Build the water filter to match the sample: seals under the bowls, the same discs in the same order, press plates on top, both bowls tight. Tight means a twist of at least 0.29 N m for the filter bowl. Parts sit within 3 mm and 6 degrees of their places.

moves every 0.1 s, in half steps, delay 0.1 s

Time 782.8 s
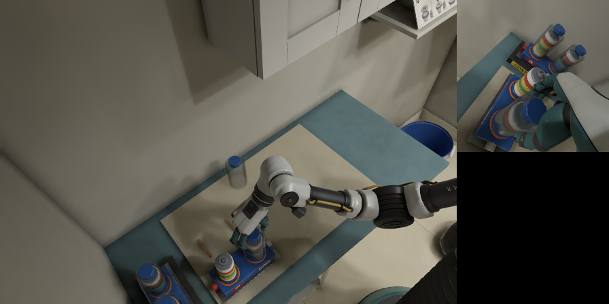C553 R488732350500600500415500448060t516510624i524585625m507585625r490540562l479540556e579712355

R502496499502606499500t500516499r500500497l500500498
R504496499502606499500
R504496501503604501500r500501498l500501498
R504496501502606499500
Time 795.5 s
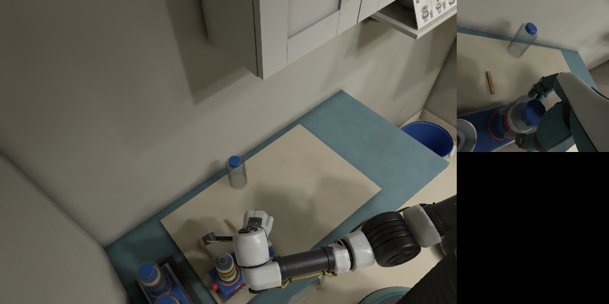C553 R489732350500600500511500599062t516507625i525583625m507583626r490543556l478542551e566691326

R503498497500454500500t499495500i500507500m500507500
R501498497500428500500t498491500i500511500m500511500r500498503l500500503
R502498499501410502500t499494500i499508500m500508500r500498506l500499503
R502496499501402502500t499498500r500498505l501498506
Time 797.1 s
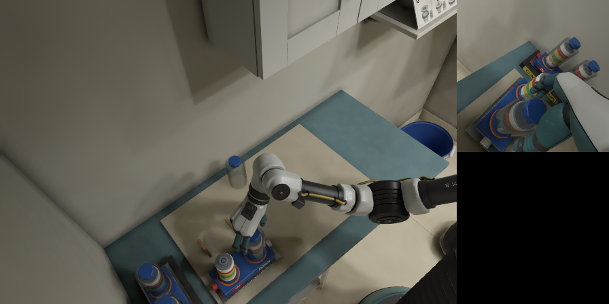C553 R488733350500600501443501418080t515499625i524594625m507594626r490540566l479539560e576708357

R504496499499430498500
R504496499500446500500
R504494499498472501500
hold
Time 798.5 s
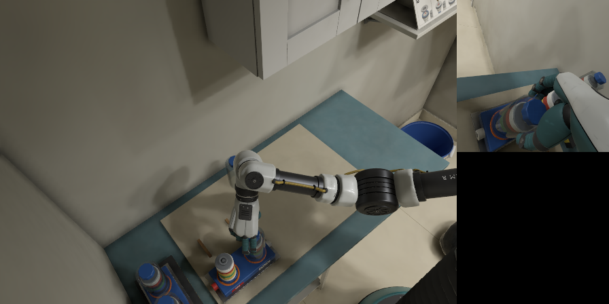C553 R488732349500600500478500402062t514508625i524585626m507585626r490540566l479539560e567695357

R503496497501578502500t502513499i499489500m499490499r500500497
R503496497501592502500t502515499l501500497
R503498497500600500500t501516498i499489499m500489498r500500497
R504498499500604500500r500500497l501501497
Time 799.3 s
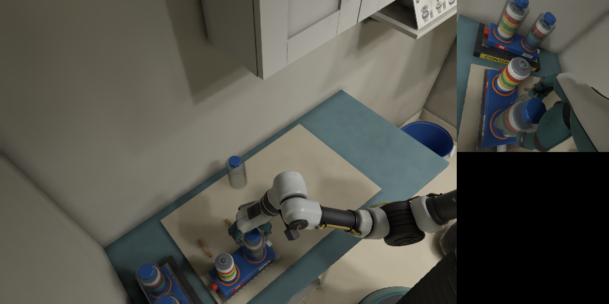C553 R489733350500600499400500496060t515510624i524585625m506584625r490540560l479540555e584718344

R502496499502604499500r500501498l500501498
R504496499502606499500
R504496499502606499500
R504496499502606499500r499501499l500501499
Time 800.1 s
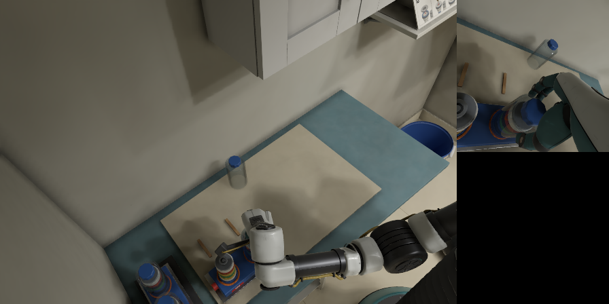C553 R489733350500600500486500599060t516509624i524584625m507583625r490541557l478541551e572701326

R504494501500528500500
hold
hold
Ri499492500m500493499r500501500
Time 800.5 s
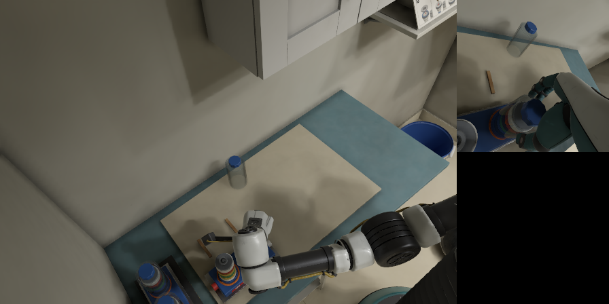C553 R489733350500600500513500599060t515508624i524583625m506583625r490542556l478541551e566691326

Rt500508500i499496500m500497500
R504496499500496500500t499500500i500501500m500501500r500499500
R504496499500490500500t500498500i500502500m500502500r500499500
R504496499501478502500t500496500i500505500m500505500
R502496499501454502500t499491500i500510500m500511500r500499502l500499501
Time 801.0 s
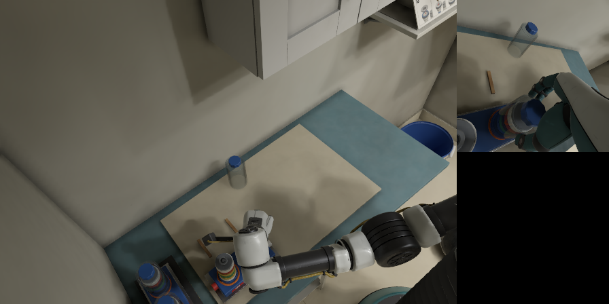C553 R489733350500600500510500599064t516506624i524585625m507584625r490541556l478541551e567692326

R501498497500430500500t499491500m500509500r500499504l501497503
R501498497500414500500t500496500l500498505
R503498497500404500500r500500506
R502496499500398500500t500502500l500500502
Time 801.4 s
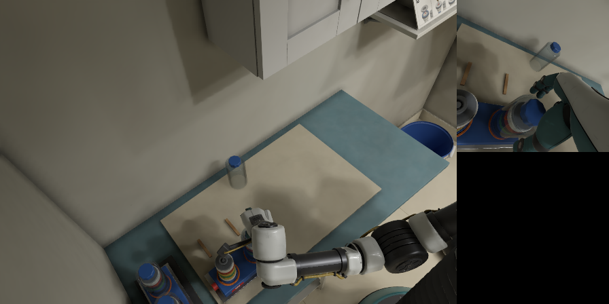C553 R489733350500600500466500594082t515497624i524594625m507594625r490540560l479539554e575706327

R502496499500396500500r500500504l501500502
R502496499501398502500
R502498499501396502500r500500502l500500502
R501498497500396500500l500500502
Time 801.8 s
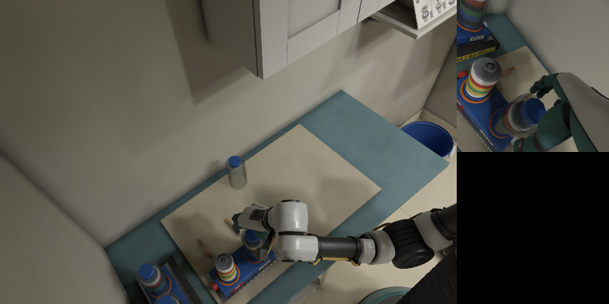C553 R489733350500600500411500546080t515499624i524595625m507594625r490540565l479539557e583716334

R501496497500396500500
R501496497500394500500
R501496497497396499500
R503496497497394499500
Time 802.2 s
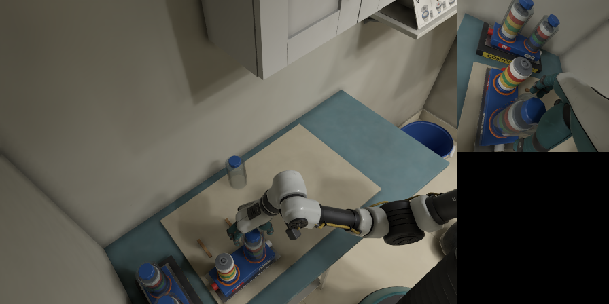C553 R488733350500600501404500472080t515499624i524595625m507594625r490540566l479539559e583716349

R503496497497396499500
R503496497497404499500
R503494497497418499500
R504494499500428500500
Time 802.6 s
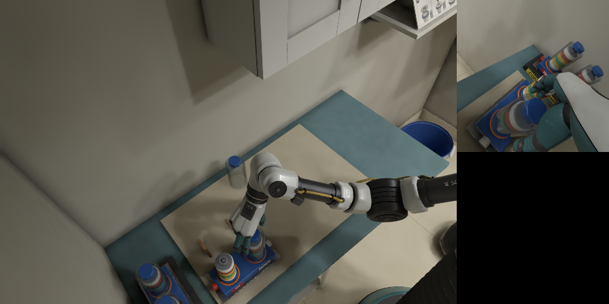C553 R488733350500600501448500414080t515499624i524595625m507594625r490540566l479539559e573705358

R504494499500446500500
R503494497500472500500
hold
hold
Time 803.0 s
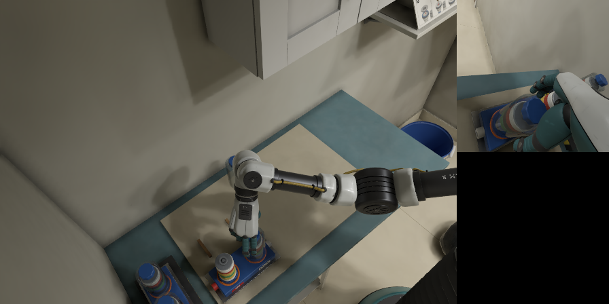C553 R488733350500600500485500401080t515499624i524595625m507594625r490540566l479539559e566692357

hold
hold
Rt500506500i500494500m500494500
R503498497500504500500t500512500i500488500m500488500
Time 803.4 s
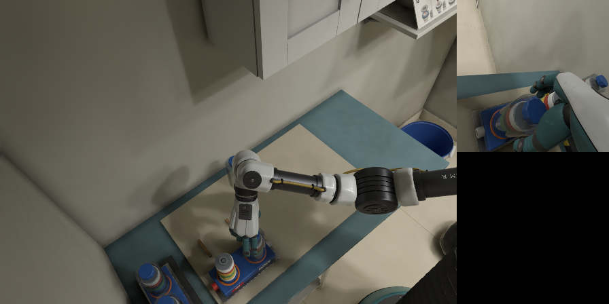C553 R488733350500600500485500401080t515499624i524594625m507594625r490540566l479539559e565692357

R503496497500510500500t500512500i500488500m500488500
R504496499500520500500t500511500i500488500m500488500
R503496501500542500500t500502500i499499500m500499500
R503496501500566500500t501509500i499497500m499497499r500500498l500500499
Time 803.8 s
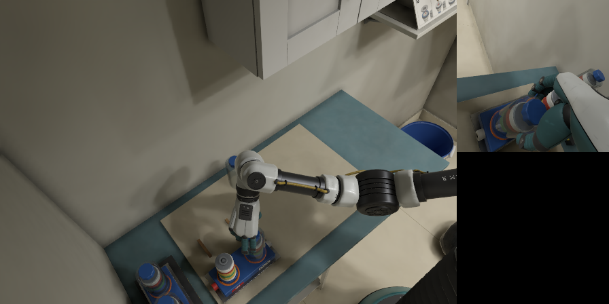C553 R488733349500600500474500403061t514508624i525584626m507584626r490540566l479539559e567695357

R504496501500582500500t502516499i499494500m499494498r500500497l501500497
R504496499501594502500t502517499i499491500m499491498
R502496499501602502500t501517498i499489499m500489498r500500497l501501497
R502496499500604500500r500500497l501500497
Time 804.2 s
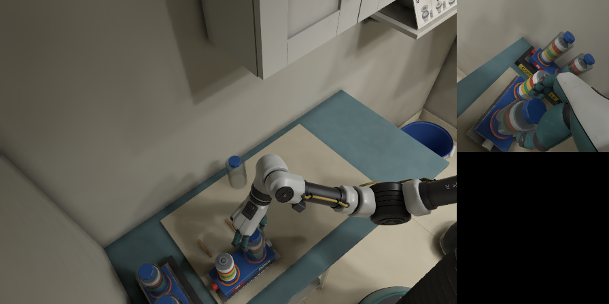C553 R489733350500600500423500436060t515510625i524585626m506585625r490540563l479539557e578710357

R502496499500606500500l500500498
R502496499500606500500r500500497l500500498
R504496499502606499500
R504496501502604499500r499500497l500501498
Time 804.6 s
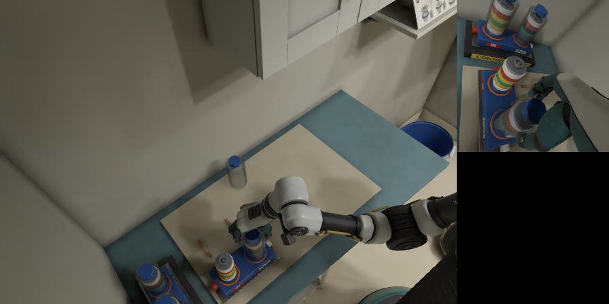C553 R488733350500600499400500507060t515509624i524584625m507584625r491540560l479539554e584718344

R504496501502604499500
R504496501502604499500
R504496499502604499500r500501499l500501499
R504496499502606499500
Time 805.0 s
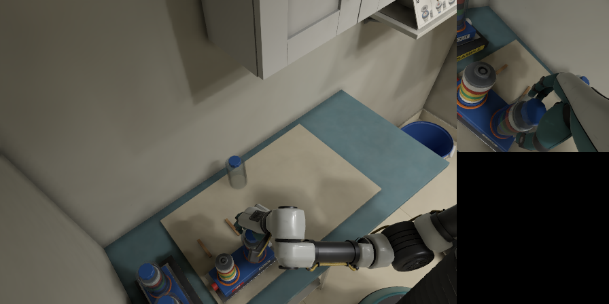C553 R489733350500600499432501573060t516509624i524584625m507584625r490540558l479540552e582714330

R504496499502600499500
R504496499502590499500m500491499r500501499l500501499
R504496499500582500500
R504496501500556500500
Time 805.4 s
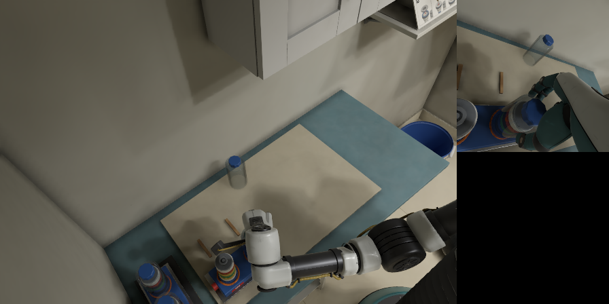C553 R489733349500600500495500600060t515509624i524584625m507583625r490541557l478542551e571700326

R504494501500524500500r500502499
R504494501500506500500
hold
hold
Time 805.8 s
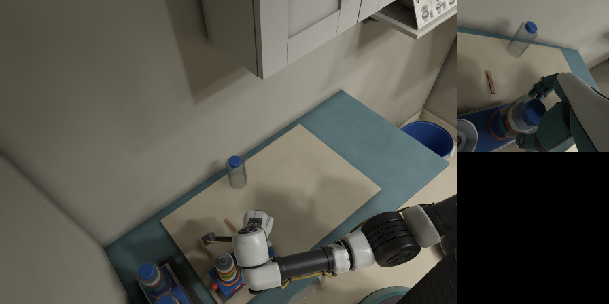C553 R489733350500600500513500599060t515508624i524583625m507583625r490543556l478542551e566691326

R504496499t500512500i499495500m500495499
R504496499500496500500t500503500i500499500m500499500
R504496499500490500500t500499500i500502500m500502500
R504496499500480500500t500497500i500504500m500504500
R504496499500454500500t499494500i500507500m500508500r500499501l500500501
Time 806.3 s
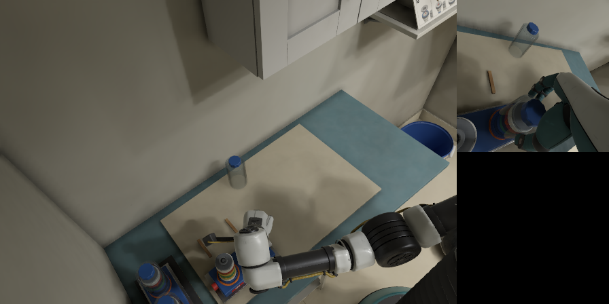C553 R489733350500600500509500600064t516506624i524585625m507584625r490543556l478542551e567692326

R501496497501430502500t499491500i500510500m500510500r500498504l500498504
R501498497501414502500t499494500i499507500l500499503
R501498497500404500500t500498500r500498506l500499504
R502498499500400500500t500501500r500500504
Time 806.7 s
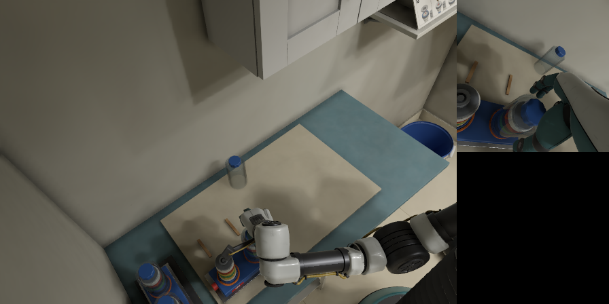C553 R489733350500600500458500591082t515498624i524594625m507594625r490541559l478541554e575706327

R502496499501396502500r500500504l501498504
R502496499501396502500r500500502
R502496499500396500500r500500502l501499503
R501496497500396500500r500500502
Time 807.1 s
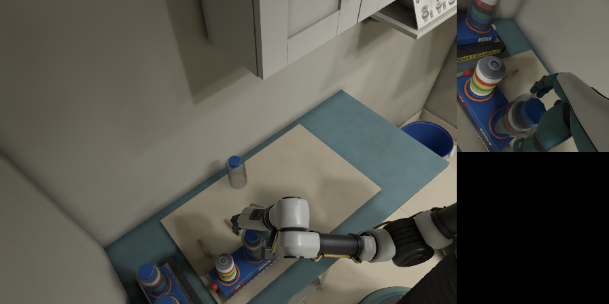C553 R489733350500600500407500537081t515499624i523594625m507595625r490541564l479539558e583716334

R501496497500396500500
R503498497500394500500r500499501
R503496497498396501500
R503496497497398499500
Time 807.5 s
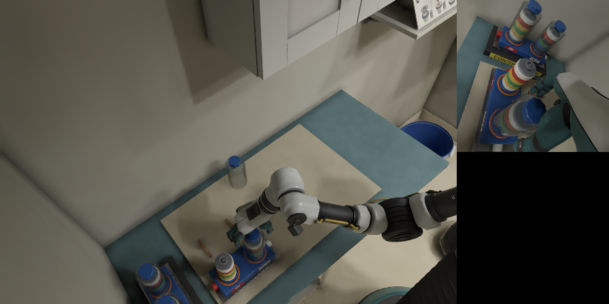C553 R489733350500600501407500463081t515499624i523594625m507595625r490540566l479539559e583716349

R501496497497396499500
R501496497497402499500
R504494499497416499500
R504494499500428500500
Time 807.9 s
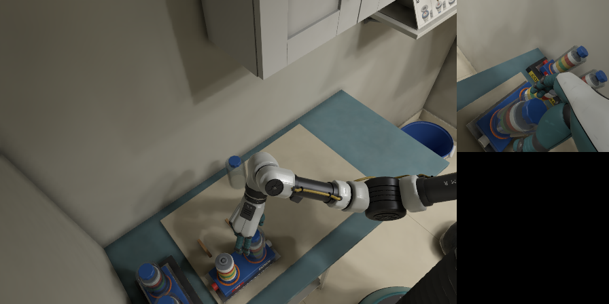C553 R488733350500600500454500411081t515499624i523594625m507595625r490540566l479539559e574705358

R503494497500446500500
hold
R504496499500492500500
hold
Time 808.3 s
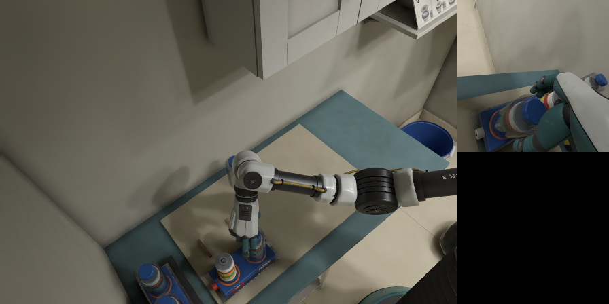C553 R488733349500600500483500401081t515499624i523594625m507595625r490540566l479539559e566693357

hold
R503496497500502500500t500506500i500494500m499494500
R503496497500504500500t500512500i500488500m499488500
R503496497500510500500t500512500i500488500m500488500
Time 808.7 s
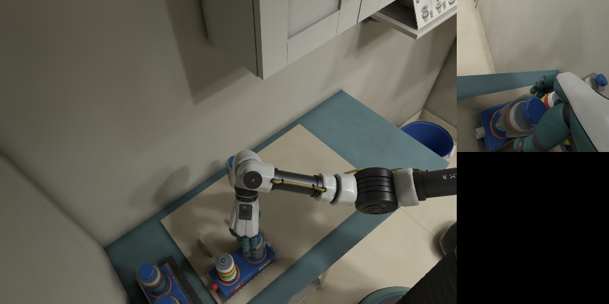C553 R488733350500600500483500401075t515502624i523591625m506591625r490540566l479539559e566693357

R504496499500520500500t500512500i500488500m500488500
R502496499500544500500t500505500i500498500m500499499
R503496501500566500500t502517499i499493500m500494499r500501498l500501498
R503496501500582500500t503530496i498488499m500488497r500500497l501500497
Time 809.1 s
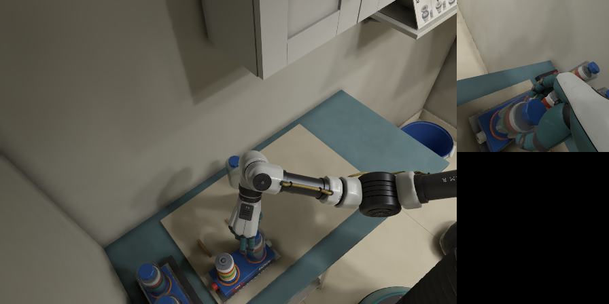C553 R488733349500600500461500408062t515508624i524584625m506585625r490540566l479539559e569699358

R502496499500594500500t503531495i498485499m499485497l501500497
R503498497502606499500t502532494i498481498m499482496r500500497l501500498
R503496497502608499500r500500497l500500498
R502496499500608500500l500500498
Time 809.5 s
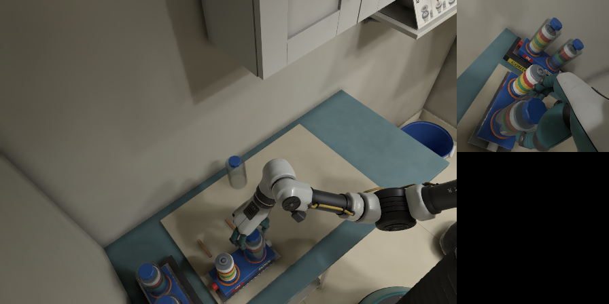C553 R489733350501600500411500455059t516510625i524585626m506585625r490540562l479539556e580713354

R502498499501608502500r500500497l500500498
R503498501502608499500
R503496501502608499500r500501497l500501498
R503498501504608499500
